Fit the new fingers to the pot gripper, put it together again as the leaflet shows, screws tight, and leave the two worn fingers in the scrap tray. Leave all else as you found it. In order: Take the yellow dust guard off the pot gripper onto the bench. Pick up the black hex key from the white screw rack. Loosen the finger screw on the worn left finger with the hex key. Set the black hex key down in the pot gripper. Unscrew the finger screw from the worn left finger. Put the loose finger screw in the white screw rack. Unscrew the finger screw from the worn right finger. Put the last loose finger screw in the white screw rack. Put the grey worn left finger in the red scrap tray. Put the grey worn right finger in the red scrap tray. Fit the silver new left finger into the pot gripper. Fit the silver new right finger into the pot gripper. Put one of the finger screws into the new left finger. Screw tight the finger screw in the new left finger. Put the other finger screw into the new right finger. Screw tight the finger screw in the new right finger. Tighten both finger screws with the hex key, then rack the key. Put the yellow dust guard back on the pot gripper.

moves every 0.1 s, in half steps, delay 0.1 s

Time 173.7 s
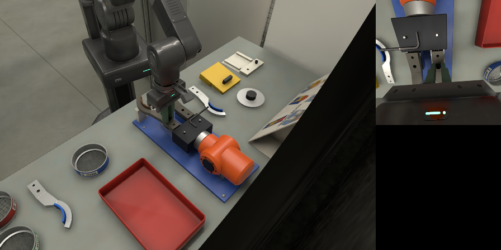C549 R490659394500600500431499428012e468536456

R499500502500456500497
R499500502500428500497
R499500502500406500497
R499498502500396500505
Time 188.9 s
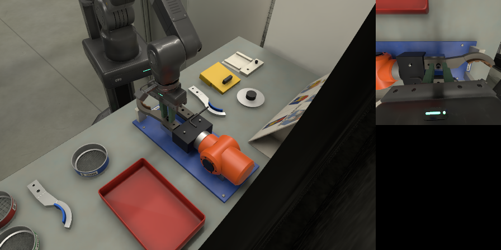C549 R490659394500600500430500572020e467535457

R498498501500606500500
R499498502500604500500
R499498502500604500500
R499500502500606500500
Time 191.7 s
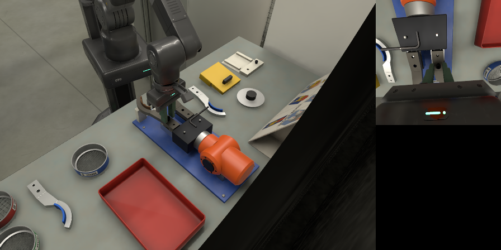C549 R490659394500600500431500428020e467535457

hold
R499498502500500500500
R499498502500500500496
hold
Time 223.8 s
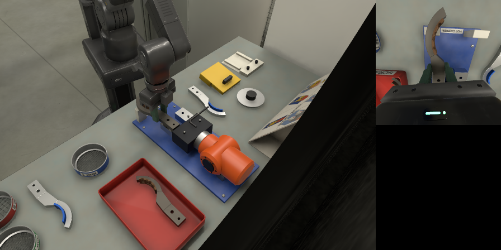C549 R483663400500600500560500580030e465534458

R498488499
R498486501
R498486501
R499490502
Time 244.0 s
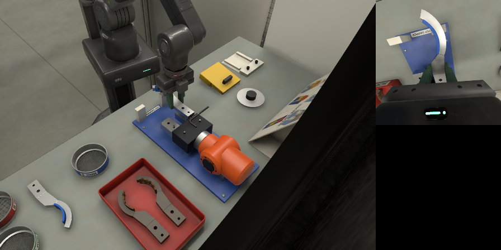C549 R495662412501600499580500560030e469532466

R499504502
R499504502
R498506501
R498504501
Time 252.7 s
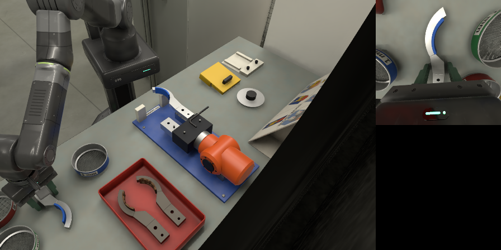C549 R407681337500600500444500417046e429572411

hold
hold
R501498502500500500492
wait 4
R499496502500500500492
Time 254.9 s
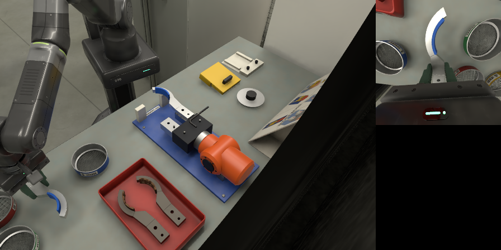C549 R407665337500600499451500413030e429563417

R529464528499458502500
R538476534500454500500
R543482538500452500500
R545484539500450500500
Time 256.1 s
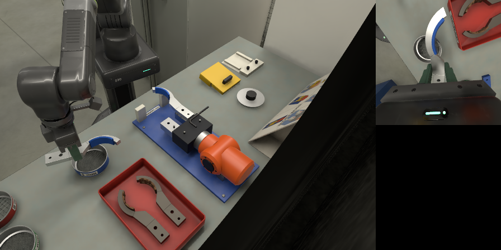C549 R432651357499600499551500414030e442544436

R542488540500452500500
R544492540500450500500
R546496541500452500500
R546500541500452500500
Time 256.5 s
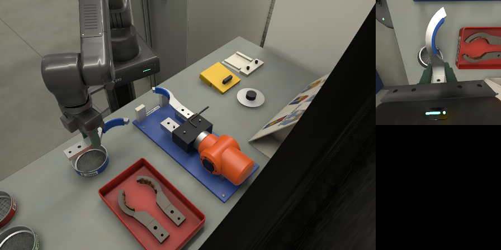C549 R442649365500600499579499439030e446539442

R546500541502450501500
R544498540502450501500
R544498540500452500500
R544500540501452498500
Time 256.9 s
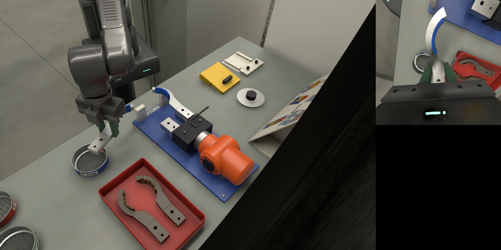C549 R451649373500600500596500472030e450536448

R544500540501452498500
R544498540500452500500
R544498540500450500500
R544500540500450500500
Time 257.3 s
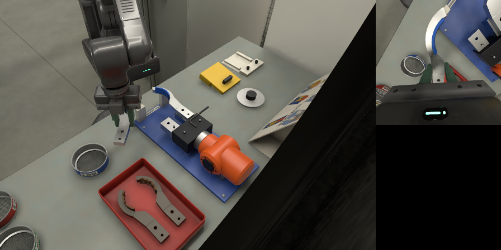C549 R461650381500600500600500508030e453533454

R544500540500452500500
R544498540500452500500
R544498540500452500500
R544500540500452500500
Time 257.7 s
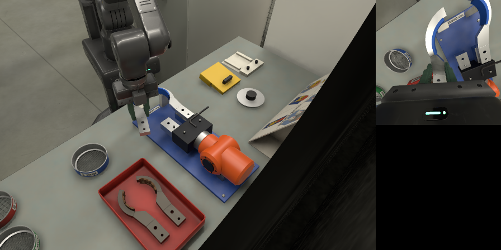C549 R471650390500600500590500544030e457531459

R542510540500452500500
R539520537501454498500
R531530530502464499500
R520534523500476500500
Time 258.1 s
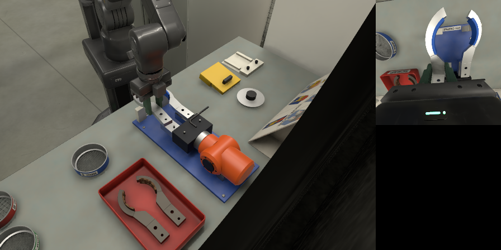C549 R480653398500600500569500572030e460531462

R511532514500488500500
R502524507
R499512502
hold
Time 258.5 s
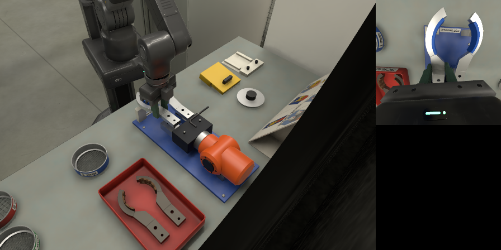C549 R483659400500600500560500580030e464533460

hold
hold
hold
R498500501
hold
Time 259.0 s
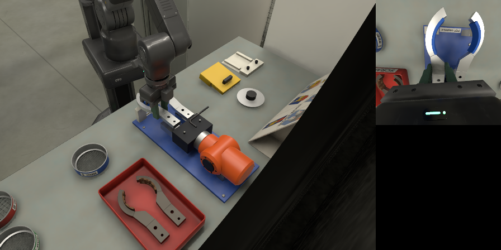C549 R483660400500600500560500580030e464533460

R498498501
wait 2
R498500499
hold
R498502501
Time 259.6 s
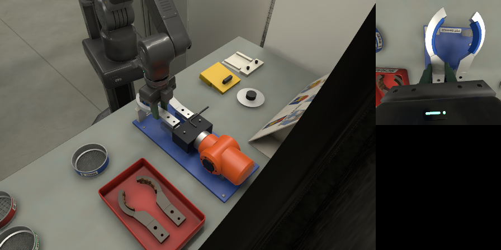C549 R483660400500600500560500580030e464533459

R499502504
R499502504
R497500503
hold
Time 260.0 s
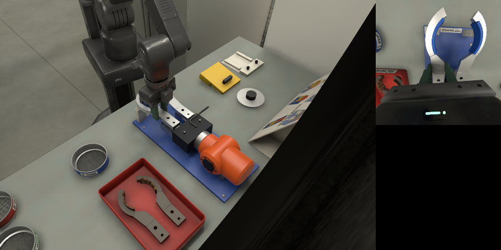C549 R483661400500600500560500580030e464533459

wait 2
R499498502
R499500502
R499502502
R499502502
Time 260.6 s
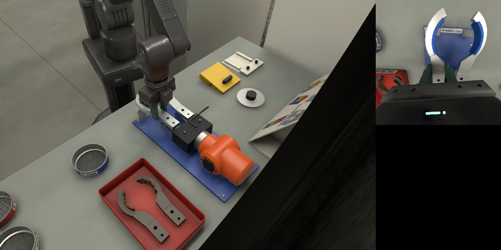C549 R483662400500600500560500580030e465533459

R499502502
R499504502
R499504502
R499504502
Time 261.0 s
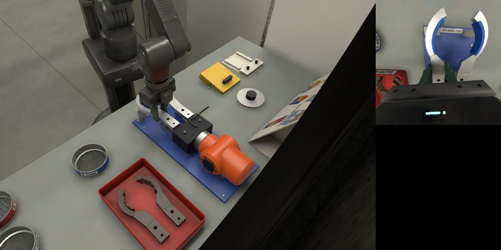C549 R483663400500600500560499580030e465534458

R499504502
R499504502
R498502501
R498502501
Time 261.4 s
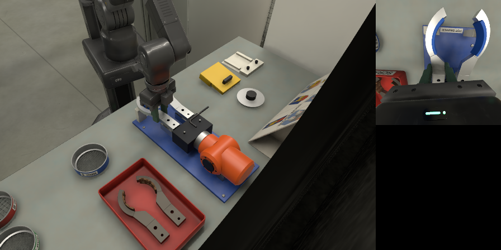C549 R483664400500600500560500580030e465534458

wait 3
R499502502
R499504502
hold
R499506502
hold
hold
R498504501
R498502501
hold
R499500502
hold
hold
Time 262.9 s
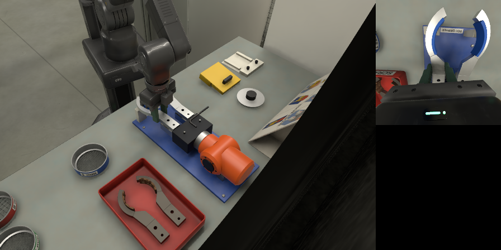C549 R483664400500600500560500580030e466534457

R499500502500500500515
hold
hold
hold
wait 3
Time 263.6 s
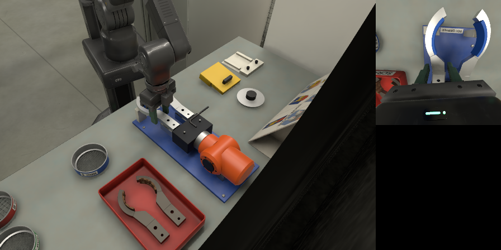C549 R483664400500600500560500580045e466535457

hold
R498484501
R499468502
R508456509498498499500
R517452520500496500500
R529456534500490500500
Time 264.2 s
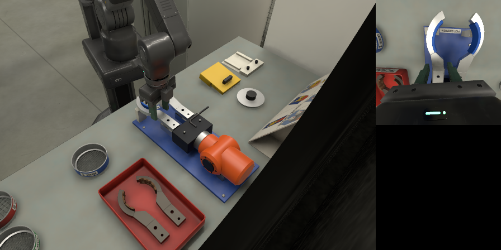C549 R483659401500600500560500580045e464532461

R543462544500486500500
R552472555500482500500
R557482561500480500497
R558494563500478500500
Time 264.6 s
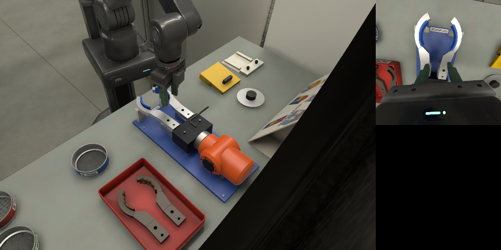C549 R494650411500600500550500586045e464528473

R561502562501478498500
R561504560501478498500
R559506560501478498497
R559506560502478501500
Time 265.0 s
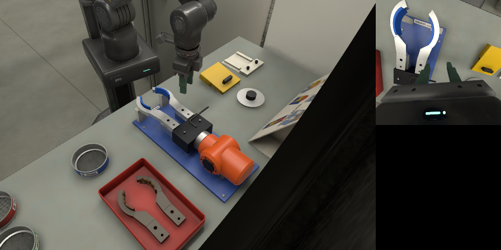C549 R506650423500600499537501593042e467527477

R561508560502478501500
R563508561501478498500
R561506560501478498496
R559506560500476500500
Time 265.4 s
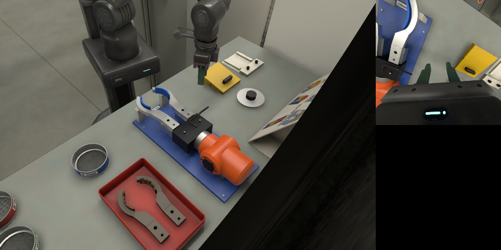C549 R519652435500600500521500598039e473528482

R559506562500476500500
R561506562501478498500
R559504562502478499496
R559504562502478499500
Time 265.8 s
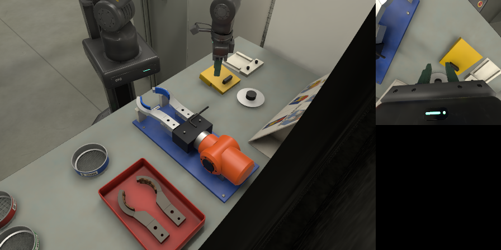C549 R535654450500600500502500600031e481531488

R561506562501478498500
R561508562500478500500
R561506560500478500496
R559506560501478498500
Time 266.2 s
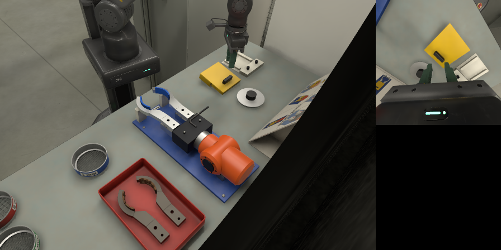C549 R547655461499600500488500599031e487533492

R559506560501478498500
R559506560501478498500
R559508560502478501497
R557512561502478501500
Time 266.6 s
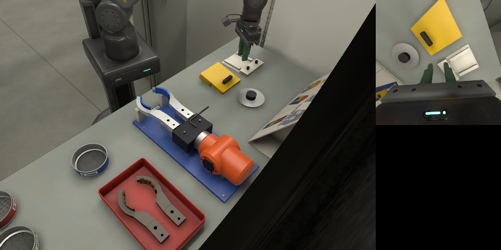C549 R560657474500600500471500596027e495537498

R555520559501480498500
R550530555501484498500
R548538550500486500500
R538540539500490500500
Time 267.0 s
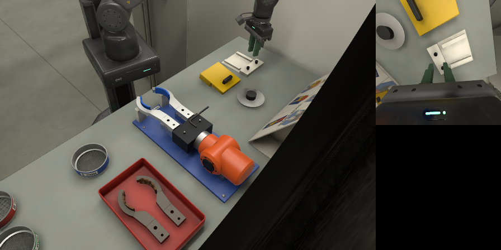C549 R573661486500600500458500591024e504543503

R527536527501494498500
R512532514
R503526505
R498514499
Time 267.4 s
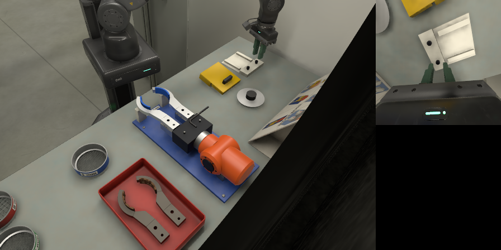C549 R579670493500600500453500588024e511550507

R498504499
hold
hold
R498500499
R498504499
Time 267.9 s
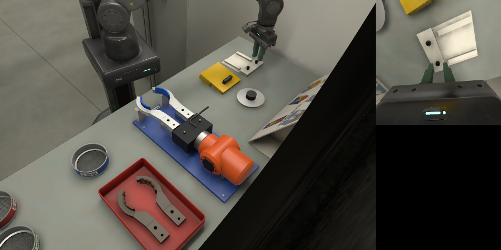C549 R580672493500600500453500588024e512551507

R498508499
R498508499
R498510499
R498512499
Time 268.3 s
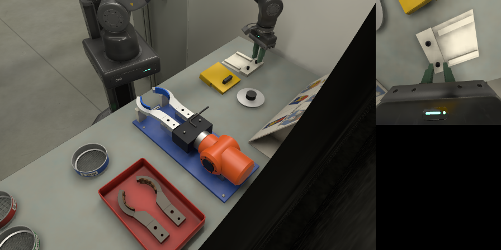C549 R580674493500600500453500588024e513552507

R498510499
R498508499
R499506498
R499504498
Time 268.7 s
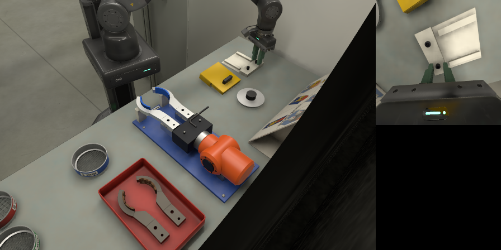C549 R580676493500600500453500588024e514553507

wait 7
R498498499500500500496
hold
hold
hold
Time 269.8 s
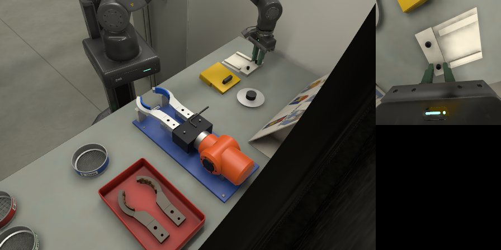C549 R580676492500600500453500588024e514553506

R498498501500500500496
hold
R498498499500500500496
hold
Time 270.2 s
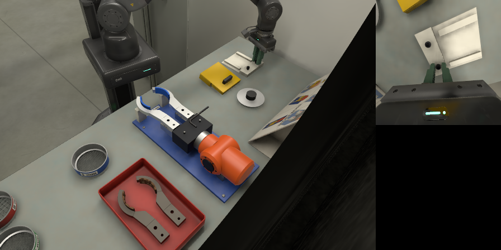C549 R580676492500600500453500588013e514553506

R498500499500500500497
hold
R498500501500500500497
R498500501500500500497
R498500499500500500497
R498500499500500500497
R498500499500500500497
R498498499500500500497
R498494499500500500497
R498490499501500498497
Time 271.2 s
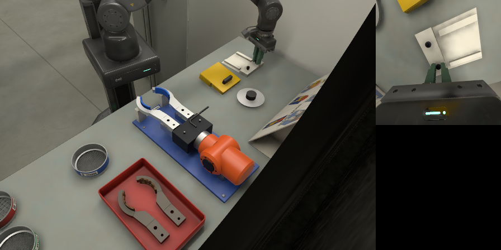C549 R580676492499600500453500588012e514553506

R498486499501500498497
R498484499500500500497
R499480502500500500497
R499468502500500500497
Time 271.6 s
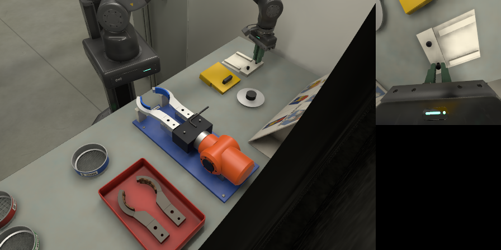C549 R580674492500600500453500588012e513552506

R498450499500500500497
R487442488500494500497
R468446467500484500497
R452454450500476500497
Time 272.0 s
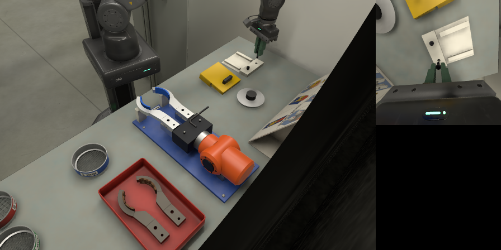C549 R578664491500600500450500587012e508548506

R446460442500472500497
R443470439500470500497
R442480437500468500497
R442486437500466500497
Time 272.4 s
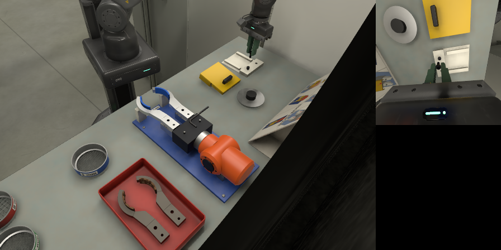C549 R567656478500600500433500574012e499540500

R440488436499464502497
R441488434498464501497
R441488434498466499505
R441488434500466500500
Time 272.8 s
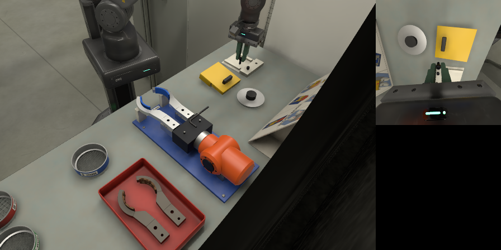C549 R554654464500600500416500554012e491535494

R441488434500464500500
R441488434499464502500
R441488434499466502500
R439488433500466500500
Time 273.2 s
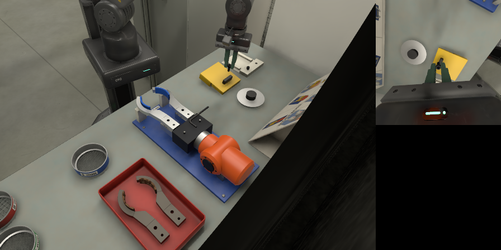C549 R541652450499600500405499530012e484532488

R438488435498464499500
R438488435498464499500
R440488436500464500500
R440488436500466500500
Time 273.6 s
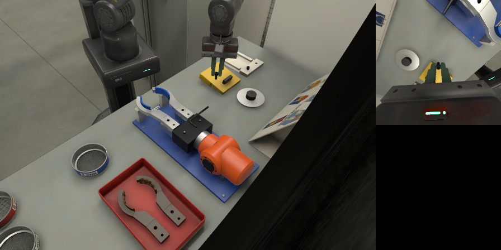C549 R528649436500600500400500504012e477530483

R440488436498466501500
R440488436498464501500
R440490436500464500500
R441498434500466500500
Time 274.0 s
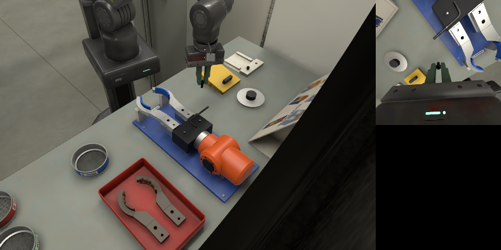C549 R516647422500600500403500478012e471529478

R441508434499466502500
R447516440499470502500
R456518451498476499500
R470520468498484499500
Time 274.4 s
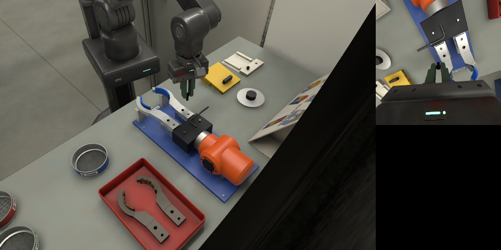C549 R504649409499600500410500456012e468530470

R485522487
R496520499
hold
R499500502
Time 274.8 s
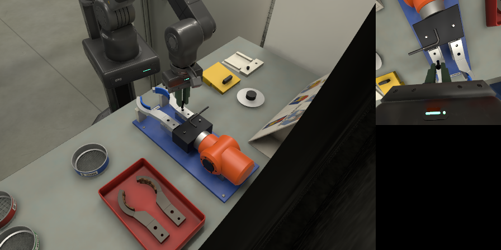C549 R501654406499600500413499451012e469532466

R499498502
hold
hold
hold
R499500502
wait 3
R499500502
R499502502
R498504501
